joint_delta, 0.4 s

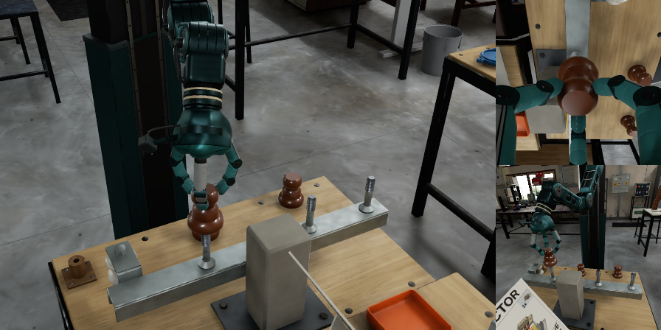R joints 37 35 78 -8 -74 -169, 505 -346 294, -1 0 -100, -65 76 1, 39, tips 0 -28 152, 23 13 151, -25 14 151. Torso joints 823. Base. Camera 1074 -874 878, -55 62 -56, 74 67 1

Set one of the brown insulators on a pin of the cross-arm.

R500496492503514499485t500520491i477486488m524484487 B500500500
